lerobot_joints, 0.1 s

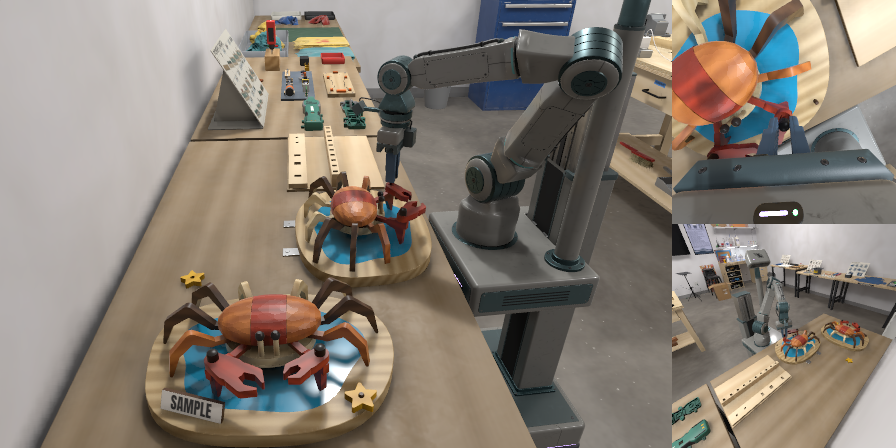R joints 74 -38 54 131 31 76 -5, 324 33 116, 0 0 -100, -50 -87 0, 15. Torso joints 392. Base. Camera 594 1050 593, -12 -86 -50, -99 14 0
{"j1.pos": 74.0, "j2.pos": -38.2, "j3.pos": 54.1, "j4.pos": 131.5, "j5.pos": 31.0, "j6.pos": 75.6, "j7.pos": -5.5, "grip.pos": 13, "t1.pos": 392.2, "forward.pos": 0.0, "left.pos": 0.0, "turn_left.pos": 0.0}

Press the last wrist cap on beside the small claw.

{"j1.pos": 74.1, "j2.pos": -38.1, "j3.pos": 54.4, "j4.pos": 131.6, "j5.pos": 31.1, "j6.pos": 75.3, "j7.pos": -5.4, "grip.pos": 0, "t1.pos": 392.2, "forward.pos": 0.0, "left.pos": 0.0, "turn_left.pos": 0.0}
